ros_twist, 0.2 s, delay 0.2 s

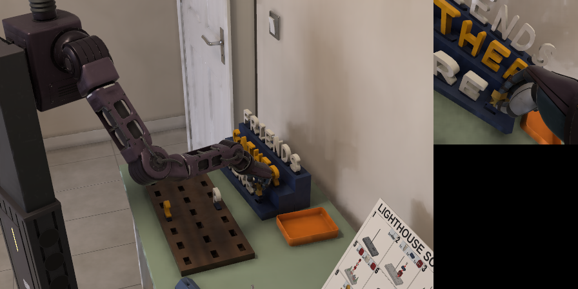R 479 -345 80, 9 12 -99, 95 -29 5, 9, tips 13 28 104, 20 49 105, 6 49 105, -8 35 47, -18 35 43. Base. Camera -541 -1447 1063, 54 69 -48, 77 -64 -4

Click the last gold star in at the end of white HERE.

twist: {linear: {x: 0.003, y: -0.005, z: -0.017}, angular: {x: 0.01, y: 0.02, z: 0.00}}
gripper: {position: 0.000}
thumb: {thumb_x: 0.000, thumb_y: 0.000, thumb_z: 0.000}
index: {index_x: 0.000, index_y: 0.000, index_z: 0.000}
middle: {middle_x: 0.000, middle_y: 0.000, middle_z: 0.000}
ring: {ring_x: 0.000, ring_y: 0.000, ring_z: 0.000}
little: {little_x: 0.000, little_y: 0.000, little_z: 0.000}
cmd_vel: {linear: {x: 0.000, y: 0.000}, angular: {z: 0.00}}
